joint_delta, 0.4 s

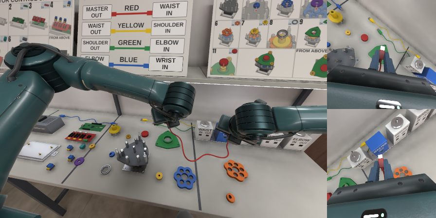R joints 117 44 -113 130 -117 85 113, 461 -191 133, 61 -21 -76, -41 -91 -8, 14. L joints 115 19 -101 115 -108 95 122, 459 61 173, 62 22 -75, 43 -90 8, 14. Torso joints 267. Base. Camera 118 14 437, 84 13 -53, 16 -99 0

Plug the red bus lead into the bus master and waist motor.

R459583455472456354278486 L446374504363493413352488 B500500500
